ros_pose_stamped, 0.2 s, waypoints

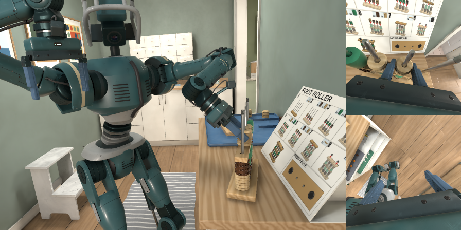R 259 -326 346, 0 0 -100, 0 -100 0, 110. L 547 65 164, 69 26 -68, 35 -94 0, 40. Base. Camera 841 -560 408, -66 71 -25, 74 67 -7
right_pose: {position: {x: 0.2592, y: -0.3259, z: 0.3455}, orientation: {x: -1.000, y: 0.000, z: 0.000, w: 0.000}}
right_gripper: {position: 0.1100}
left_pose: {position: {x: 0.5474, y: 0.0651, z: 0.1642}, orientation: {x: -0.902, y: -0.162, z: -0.394, w: 0.071}}
left_gripper: {position: 0.0403}
base: {forward: 0.0000, left: 0.0000, turn_left: 0.000}

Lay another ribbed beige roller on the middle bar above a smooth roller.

left_pose: {position: {x: 0.5474, y: 0.0654, z: 0.1641}, orientation: {x: -0.902, y: -0.162, z: -0.394, w: 0.071}}
left_gripper: {position: 0.0012}
